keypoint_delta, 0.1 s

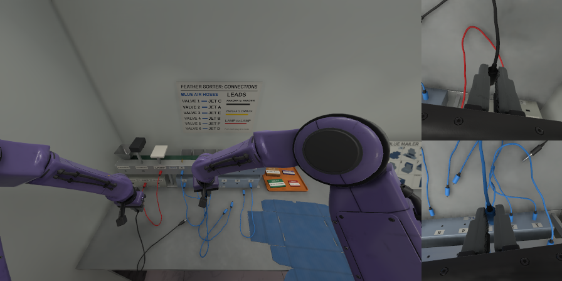R -21 559 342, -2 99 16, -99 0 -10, 13. L -320 626 309, -2 99 14, -100 -2 0, 12. Base. Head 0 38. Camera 787, 0 62 79, 100 0 0

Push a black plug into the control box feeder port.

R489509511485499511510498515 L491526510516497515491496515 B500500500 E500500
